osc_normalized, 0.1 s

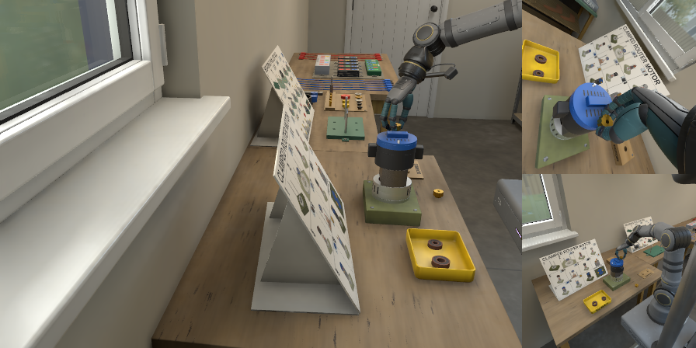R 444 -36 203, -1 -1 -100, 71 70 -1, 17, tips 11 24 104, 18 52 106, 3 53 105. Base. Camera 573 1120 575, 16 -90 -40, -99 -17 -1

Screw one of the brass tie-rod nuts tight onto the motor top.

[0.000, 0.000, 0.000, 0.005, -0.005, -0.284, 0.95, 0.000, 0.000, 0.000, 0.000, 0.000, 0.000, 0.000, 0.000, 0.000, 0.000, 0.000, 0.000]
